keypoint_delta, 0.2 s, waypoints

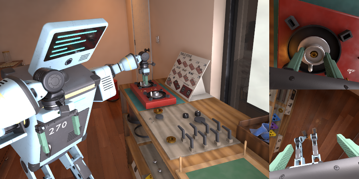R -269 370 600, 0 100 0, -60 0 -80, 110. L 45 506 1575, 0 100 0, 25 0 -97, 49. Base. Camera 1479, -3 33 94, 100 8 0

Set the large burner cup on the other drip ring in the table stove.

R500499501 L499501502498500508504500489 B500500501
